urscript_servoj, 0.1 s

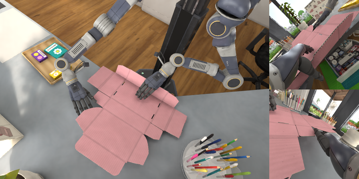R joints 11 56 -34 17 94 -71 -88, 625 -79 747, -5 43 -90, 38 84 38, 27, tips 55 104 74, 26 139 102, 4 153 102, -17 145 98, -40 123 85. L joints -89 -37 34 124 155 62 -117, 367 94 781, 27 -5 -96, -95 16 -27, 96, tips 15 12 123, 21 -105 124, 4 -106 125, -12 -106 121, -28 -101 104. Torso joints 531. Base. Camera 807 282 1554, -45 -26 -86, -65 75 11
servoj([0.2002, 0.9852, -0.5848, 0.2928, 1.6328, -1.2456, -1.5432]) # right
rq_move(182) # right
set_thumb([0.055, 0.104, 0.074]) # right
set_index([0.026, 0.139, 0.102]) # right
set_middle([0.004, 0.153, 0.102]) # right
set_ring([-0.017, 0.145, 0.098]) # right
set_little([-0.040, 0.123, 0.085]) # right
servoj([-1.5542, -0.6389, 0.5980, 2.1623, 2.6982, 1.0785, -2.0465]) # left
rq_move(0) # left
set_thumb([0.015, 0.012, 0.123]) # left
set_index([0.021, -0.105, 0.124]) # left
set_middle([0.004, -0.106, 0.125]) # left
set_ring([-0.012, -0.106, 0.121]) # left
set_little([-0.028, -0.101, 0.104]) # left
set_torso([0.531])
set_base([0.000, 0.000, 0.0000])

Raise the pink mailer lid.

servoj([0.2023, 0.9840, -0.5855, 0.2980, 1.6323, -1.2464, -1.5401]) # right
rq_move(179) # right
set_thumb([0.056, 0.104, 0.074]) # right
set_index([0.026, 0.144, 0.096]) # right
set_middle([0.004, 0.154, 0.102]) # right
set_ring([-0.018, 0.145, 0.098]) # right
set_little([-0.040, 0.122, 0.086]) # right
servoj([-1.5393, -0.5689, 0.6158, 2.1270, 2.7155, 1.1272, -2.0828]) # left
set_thumb([0.015, 0.011, 0.124]) # left
set_index([0.021, -0.105, 0.125]) # left
set_little([-0.028, -0.104, 0.103]) # left
